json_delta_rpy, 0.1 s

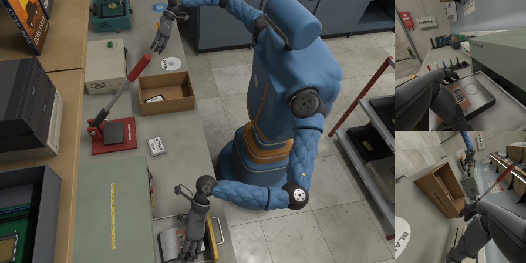R 578 -363 173, 53 -4 -85, 19 98 7, 82, tips 16 -3 124, 28 96 125, 6 96 125, -17 96 121. L 614 558 54, 47 5 -88, -4 -100 -8, 96, tips 17 23 117, 30 -117 117, 6 -117 118, -19 -117 115. Camera 609 775 1032, -12 -55 -83, -98 19 1

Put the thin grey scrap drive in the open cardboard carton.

{"right": {"grip": 0.86}, "left": {"position": {"x": 0.1, "y": -0.1, "z": 3.8}, "thumb": {"thumb_x": -0.7, "thumb_y": -2.1, "thumb_z": 0.5}, "index": {"index_x": -0.7, "index_y": 2.3, "index_z": 1.4}, "middle": {"middle_x": 0.0, "middle_y": 3.0, "middle_z": 1.2}, "ring": {"ring_x": 0.2, "ring_y": 2.5, "ring_z": 1.5}}}
